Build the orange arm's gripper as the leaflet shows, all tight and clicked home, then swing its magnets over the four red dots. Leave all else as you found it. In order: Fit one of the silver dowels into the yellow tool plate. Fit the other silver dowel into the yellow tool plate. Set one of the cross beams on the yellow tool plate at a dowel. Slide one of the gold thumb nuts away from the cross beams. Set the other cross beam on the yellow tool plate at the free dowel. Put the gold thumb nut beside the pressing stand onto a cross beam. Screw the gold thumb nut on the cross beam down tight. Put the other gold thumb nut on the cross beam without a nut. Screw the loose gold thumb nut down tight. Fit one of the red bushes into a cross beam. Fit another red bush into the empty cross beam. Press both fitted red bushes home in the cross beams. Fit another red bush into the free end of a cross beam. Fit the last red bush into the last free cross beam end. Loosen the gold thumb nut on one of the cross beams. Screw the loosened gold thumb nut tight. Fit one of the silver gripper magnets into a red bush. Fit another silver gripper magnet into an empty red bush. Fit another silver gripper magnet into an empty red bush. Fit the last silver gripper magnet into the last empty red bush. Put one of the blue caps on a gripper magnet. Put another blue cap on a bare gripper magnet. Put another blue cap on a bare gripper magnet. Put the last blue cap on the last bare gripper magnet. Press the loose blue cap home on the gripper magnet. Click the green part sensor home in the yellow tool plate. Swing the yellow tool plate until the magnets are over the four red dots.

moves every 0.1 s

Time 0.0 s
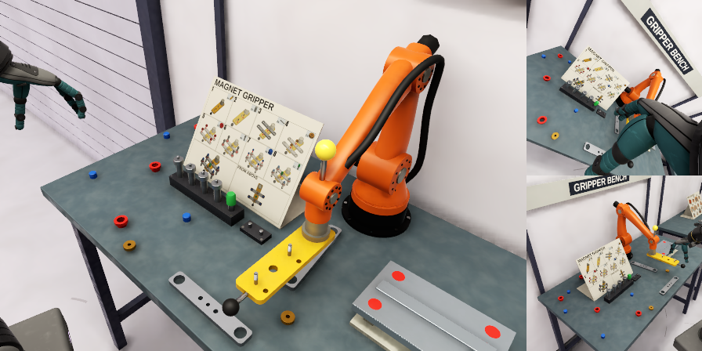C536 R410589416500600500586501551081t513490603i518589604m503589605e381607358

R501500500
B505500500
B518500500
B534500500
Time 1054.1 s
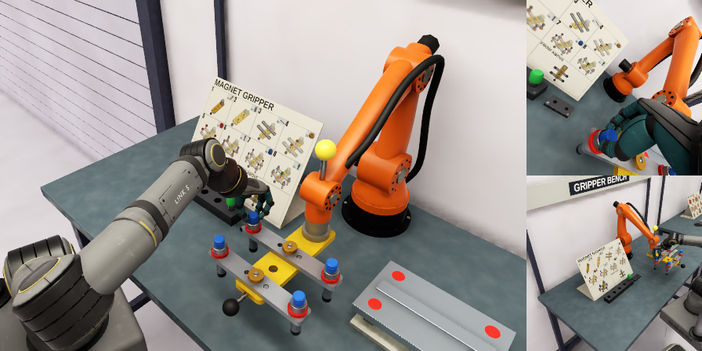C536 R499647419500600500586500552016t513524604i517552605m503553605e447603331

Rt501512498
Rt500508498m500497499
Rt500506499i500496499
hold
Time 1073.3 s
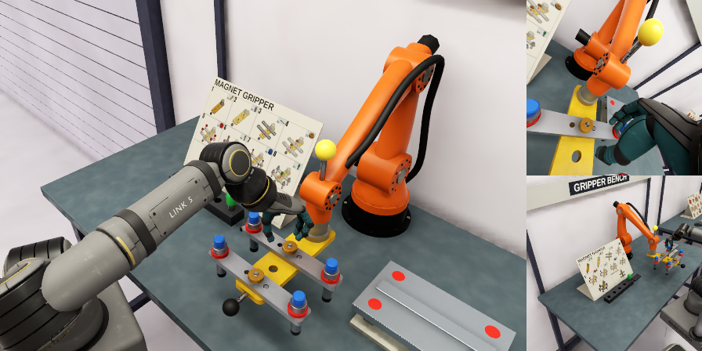C536 R517637393499600500598501522038t513514604i518565605m504565605e439601327

R554504477500510499500
R553504480499510499500
R544505484499509499500
R532508490500506499500
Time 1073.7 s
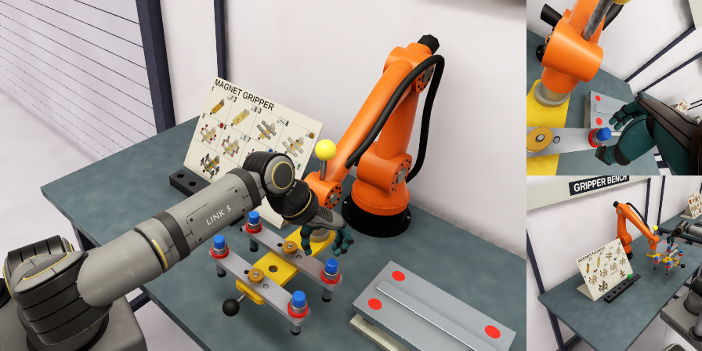C536 R533639386499600499599501511038t513514604i518565605m504565605e447602332

R519511495500504499500e511507504
R510512499
R504509501
hold
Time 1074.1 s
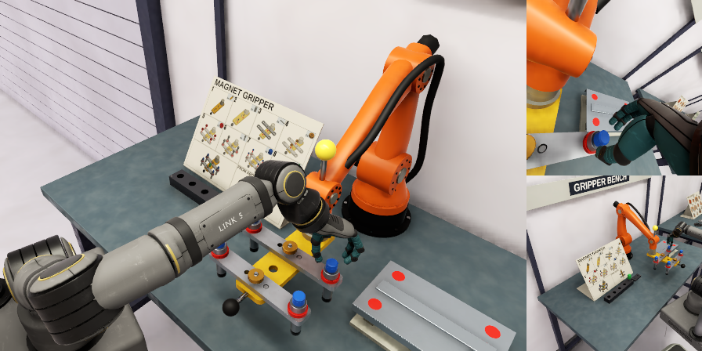C536 R537642386500600499600500509038t513514604i518565605m504565605e450604333

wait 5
R500500501
hold
hold
R501501501
R502502501
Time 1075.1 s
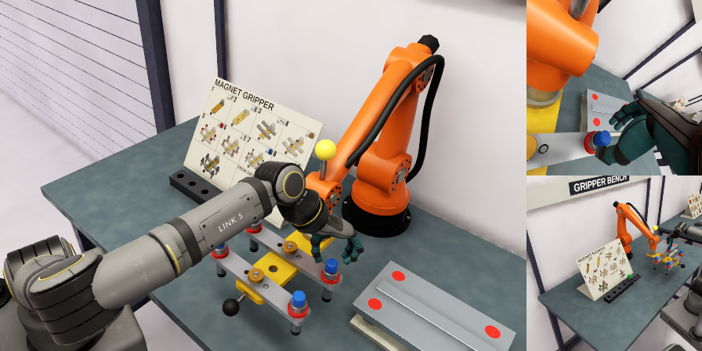C536 R537643386500600499600500509038t513514604i518565605m504565605e450604333

R502504501
R502506501
R501507501
R501507501
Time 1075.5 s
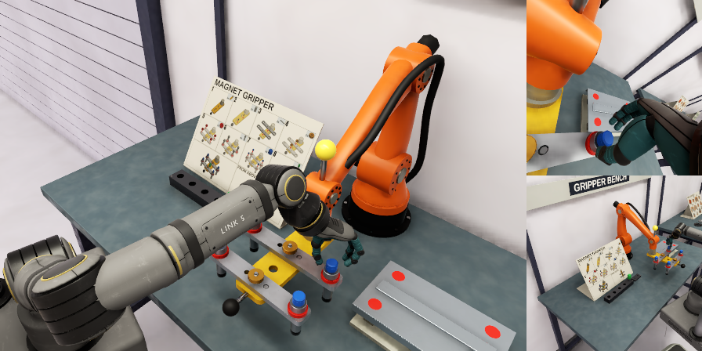C536 R538645386500600499600500509038t513514604i518565605m504565605e450604333

R500506501
R500505500
R500504500
R500503500
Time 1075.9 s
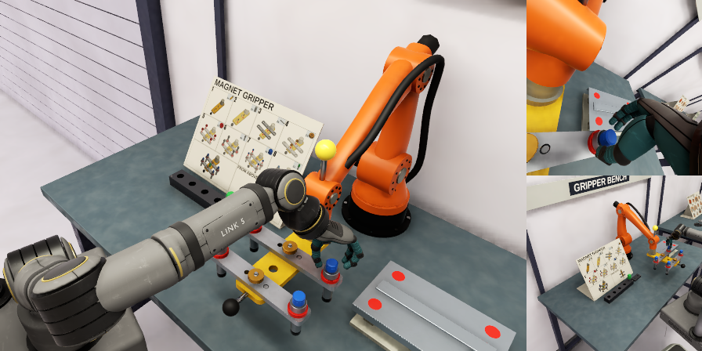C536 R537646386500600499600500509038t513514604i518565605m504565605e450605332

hold
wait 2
Rt500503500i500497500m500498500
Rt500505500i500495500m500495500
Ri500495500
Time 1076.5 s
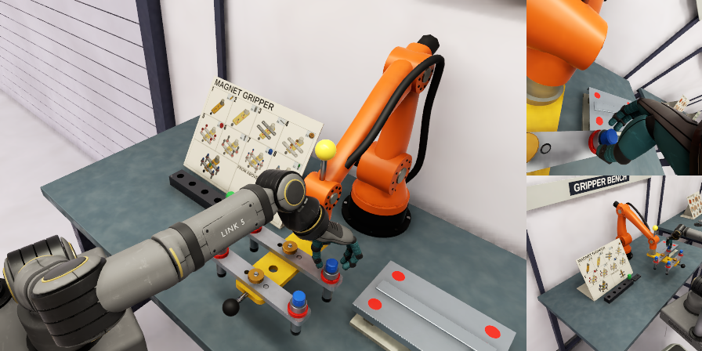C536 R537647386500600499600500509034t513516604i518563605m504563605e450605332

Rt500504500i500495500m500495500
Rt500504500i500495500m500496500
Ri500495500m500496500
Rt500504500i500494500m500496500
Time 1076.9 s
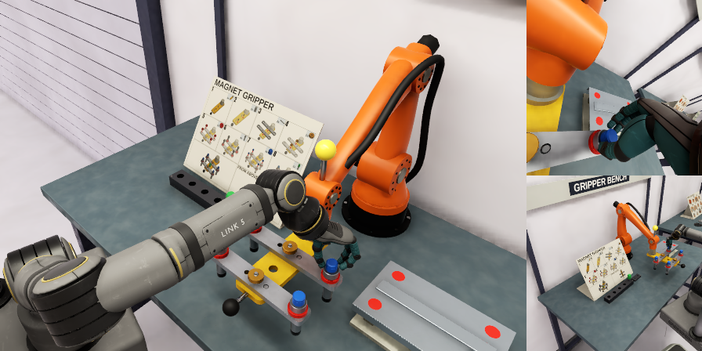C536 R537647386500600499600500509023t513521604i518556605m504557605e450605332

Rt500504500i500494500m500495500
Rt500504500i500494500
Rt500499500i500494500m500495500
Ri500499500m500495500
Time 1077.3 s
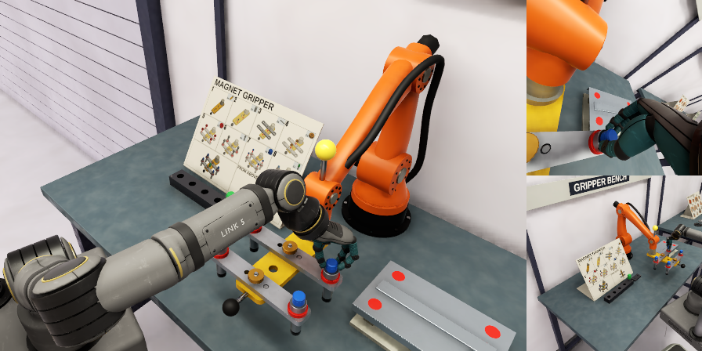C536 R537646386500600499600500509017t513522605i518550606m504552605e450605332

Rt500505499i500496499m500499500
Rt501515496i500492497m500499499
Rt501519495i499490496m500498498
Rt501517495m500496498
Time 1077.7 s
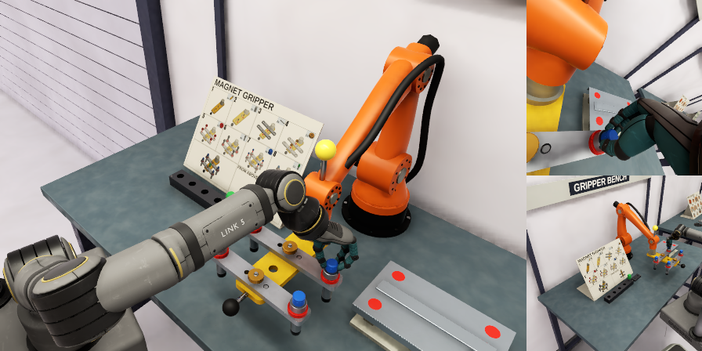C536 R537647386500600499600500509014t513524604i518549606m504552605e450605332

Ri499489496m500494498
Rt502516495
hold
Rt502517495
Rm500494497
Rt503518494i499489495
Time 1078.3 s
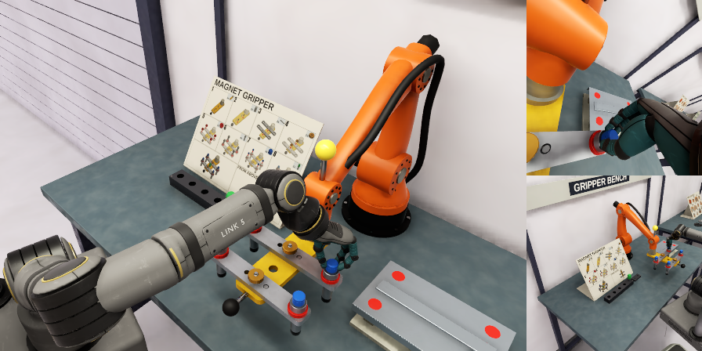C536 R537647386500600499600500509013t512525604i518549605m504552605e450605332

Ri499488495
Rt503518494
Rt503519493
Rt502518494
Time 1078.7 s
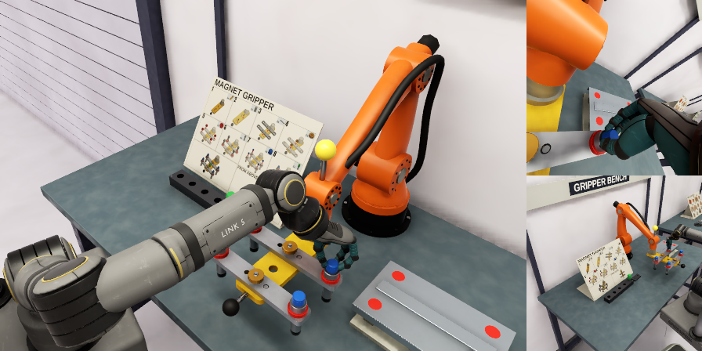C536 R537647386500600499600500509012t513526604i519548605m503552605e450605332

Rm501493497
hold
hold
R500499500500500499500
R500499500500500498500
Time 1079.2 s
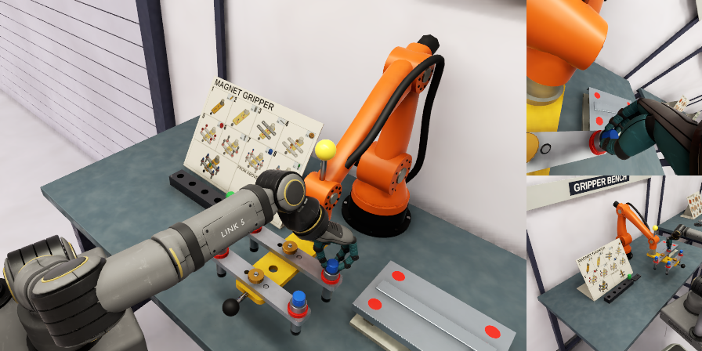C536 R537647386500600499600500509012t513526604i519548605m504552605e450605332

R500499500500500497500
R499498500500500496500
R499498500500500496500
R499498500501500496500
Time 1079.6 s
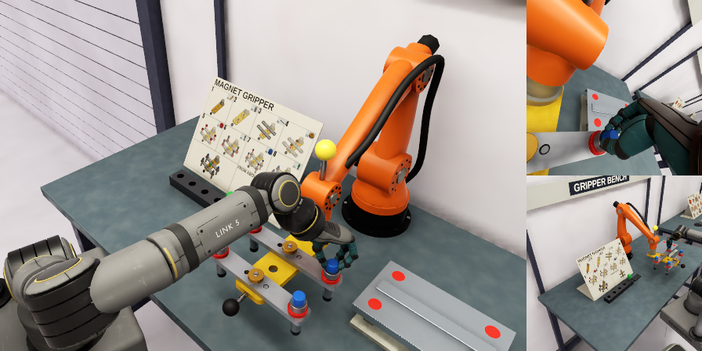C536 R537646386505600499600495509012t513526604i519548605m504552605e449604331

R499499500501500496500
R499499500500500495500
R499499500500500495500
R499499500500500495500
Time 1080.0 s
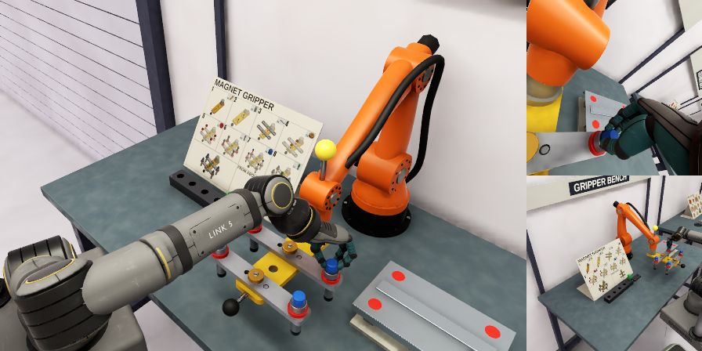C536 R537646386509600500599491509012t513526604i519548605m504552605e447604330

hold
R500499500500500497500
R500499500t502514496i498491497
R500500500500500498500i498492497
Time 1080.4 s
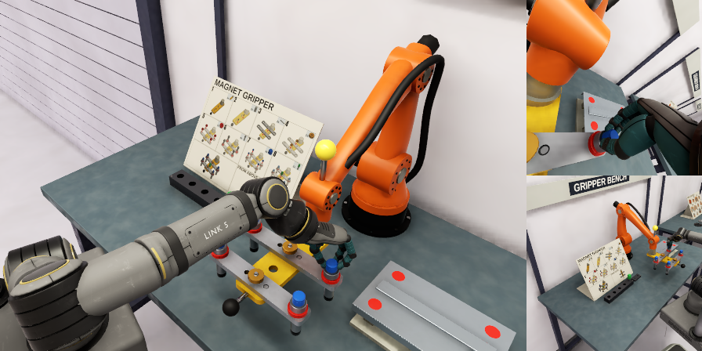C536 R537646386513599500599487509012t513526604i518548605m504552605e445603330

hold
hold
hold
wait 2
R501499500
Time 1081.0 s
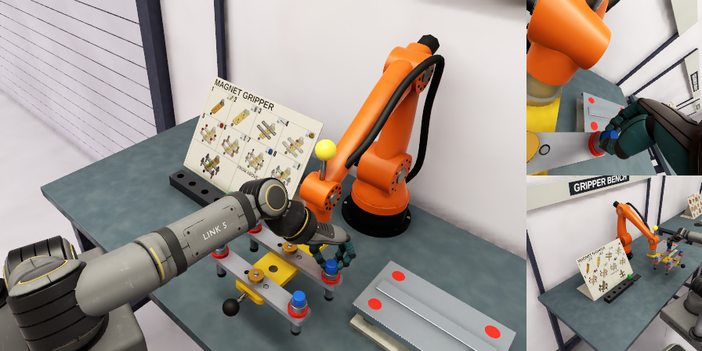C536 R537646386514599500599486509012t514526604i517548605m504552605e445603329

R501498500
R501497500
hold
R500497500
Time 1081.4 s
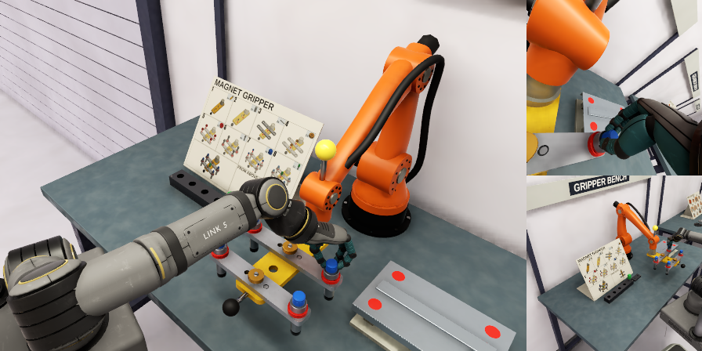C536 R537646386514599500599486509012t514525604i517548605m504552605e445603329

R500497501
Rt500516494i500491496
Rt501518494i500489496m500492496
R501499500t501520492i499488495
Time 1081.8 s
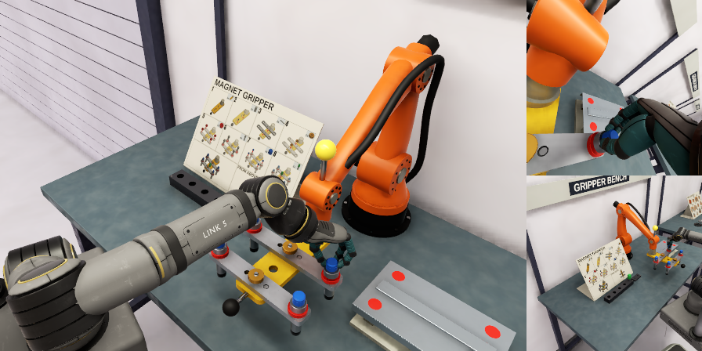C536 R537645386514599500599486509012t514526604i518548605m504552605e445603330

Rt501520493m500491496
hold
Rt501519493m501490495
hold
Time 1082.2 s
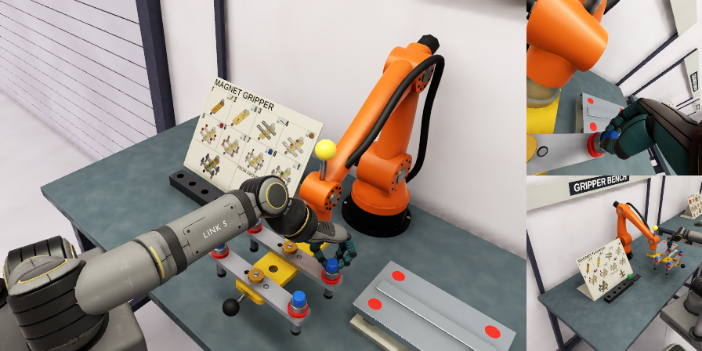C536 R537645386514599500599486509011t513526604i517547605m503552605e445603330

hold
R500497500
R500495500
R500492500
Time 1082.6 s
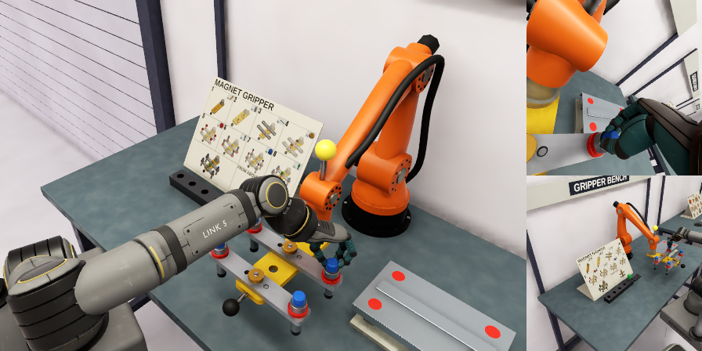C536 R537645386514599500599486509011t513526604i517547605m503552605e445603330

R500491500
R500489500
R500488499e500501499
R500489500i500490496
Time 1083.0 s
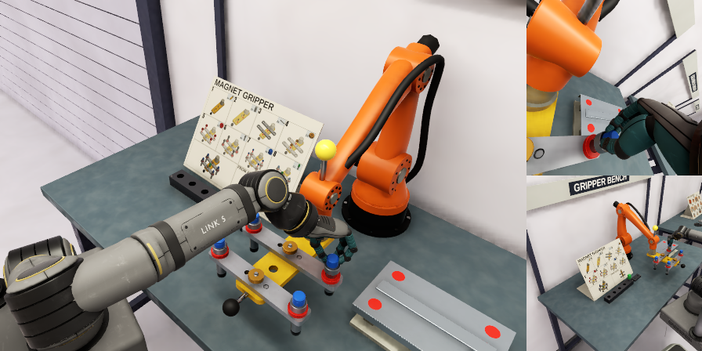C536 R537642386514599500599486509010t513526604i517547605m503552605e445602330

R500491500
R501494501
R501495501
hold
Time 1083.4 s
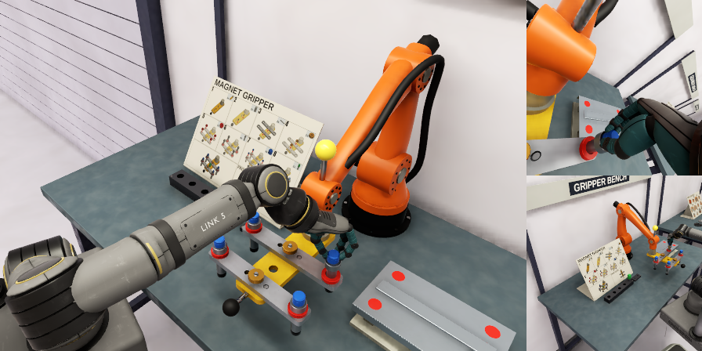C536 R537640386514599500599486509010t513527604i517547605m503552605e445602330

hold
hold
R500499500
R499499500
R498498500
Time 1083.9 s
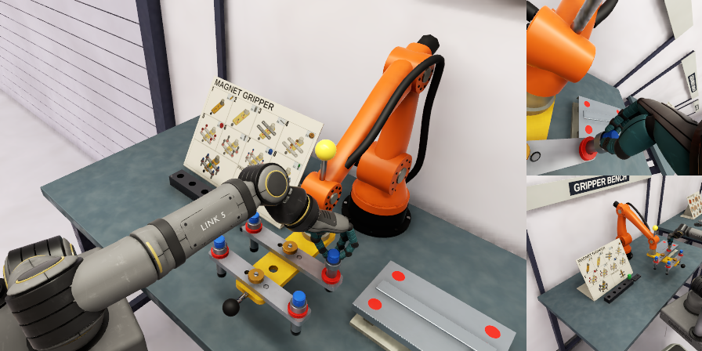C536 R537639386514599500599486509010t513527604i517547605m503552605e445602330

hold
R498497500t500519493i500491496
R498497501
R498496501
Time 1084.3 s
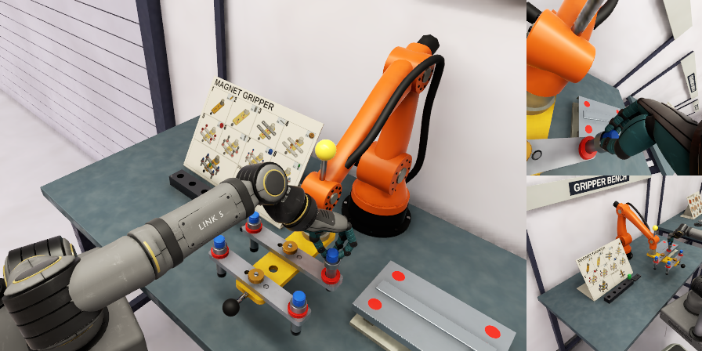C536 R536639386514599500599486509010t513527604i518546604m504552605e444602330

R498496501
R499496500
R499497500
Ri499493497m500489494
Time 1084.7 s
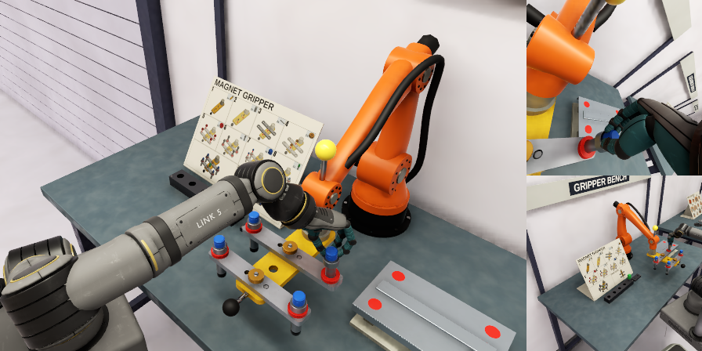C536 R536638386514599500599486509010t512527604i518546604m504553605e444602330

hold
hold
hold
hold
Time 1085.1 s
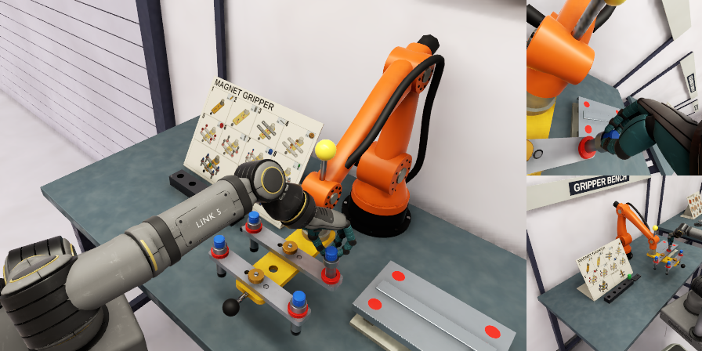C536 R536638386514599500599486509009t512527604i518546604m502553605e444602330

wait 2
R499499500
R499498500
R498498500
R498497500
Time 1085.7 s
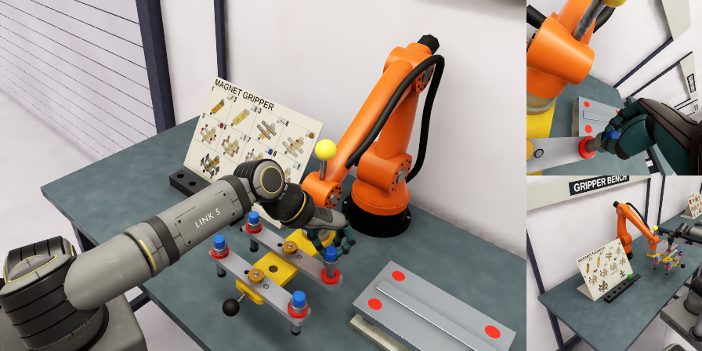C536 R535637386514599500599486509009t512527604i518545604m502553605e443601330

hold
R498497500
Ri499494498m502488494
R499497500
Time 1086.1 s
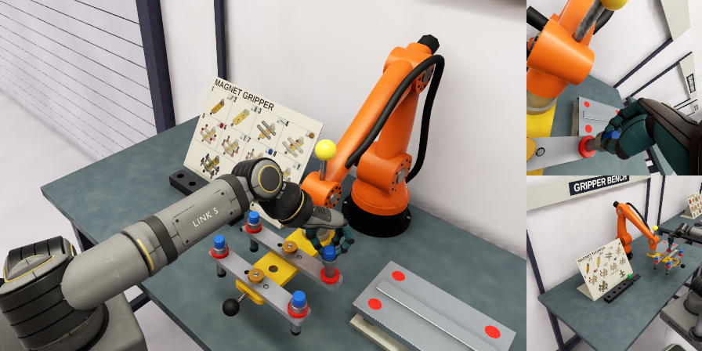C536 R534637386514599500599486509010t512527604i518546604m503553604e443601329

hold
R500497500
hold
R499498500
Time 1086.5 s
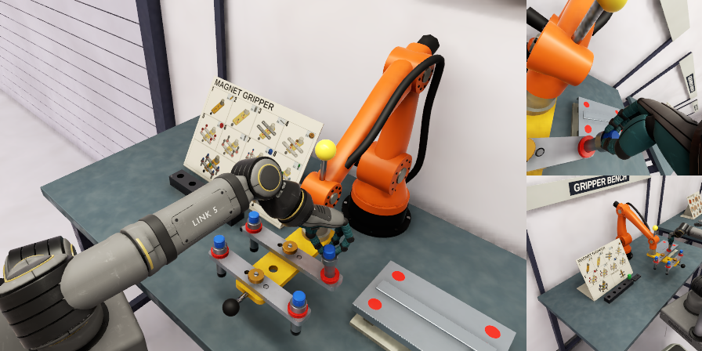C536 R534636386514599500599486509010t512527604i518545604m504553605e443601329

hold
Rt503519493
hold
hold
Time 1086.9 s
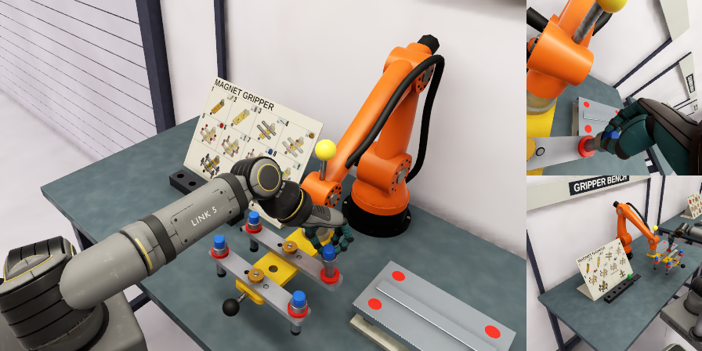C536 R534636386514599500599486509010t512527604i518545604m504553604e442601329

hold
R501499501500500501500
R503500501500500502500
R505501501500500503500
